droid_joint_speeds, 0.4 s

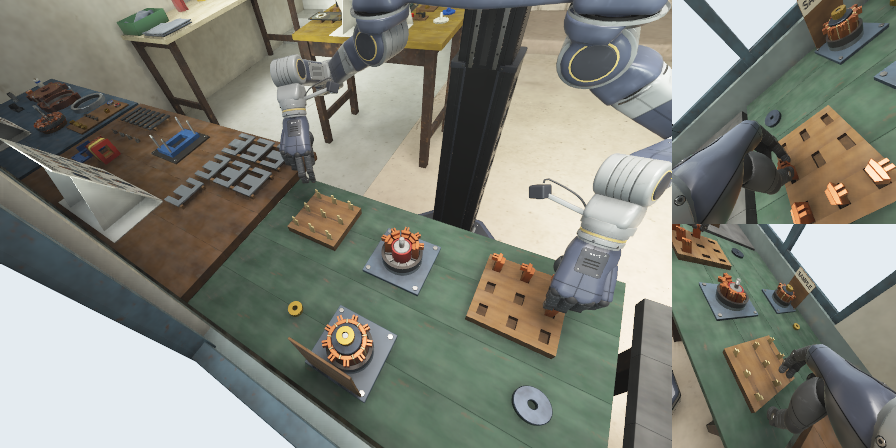R joints 103 58 -77 127 78 -82 -13, 345 -295 929, 0 0 -100, 87 50 0, 52, tips 15 14 124, 24 81 126, 6 81 125, -10 40 66, -21 39 59. L joints 90 56 -93 122 41 -73 28, 418 292 864, 0 1 -100, -100 1 0, 0, tips 14 -38 124, 16 -57 125, 7 -44 64, -10 -41 57, -21 -41 52. Torso joints 530. Base. Camera 780 165 1441, -46 -45 -77, -53 83 -17

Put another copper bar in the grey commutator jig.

[0.00, 0.00, 0.00, 0.00, 0.00, 0.00, 0.00, 0.46, 0.000, 0.000, 0.000, 0.000, 0.000, 0.000, 0.000, 0.000, 0.000, 0.000, 0.000, 0.000, 0.000, 0.000, 0.000, -0.37, 0.18, 0.43, 0.16, 0.02, -0.57, 0.63, 1.00, 0.003, 0.000, 0.001, 0.000, 0.000, 0.000, 0.000, -0.003, -0.002, -0.002, -0.003, -0.001, -0.001, -0.004, -0.002, -0.001, 0.000, 0.000, 0.000]
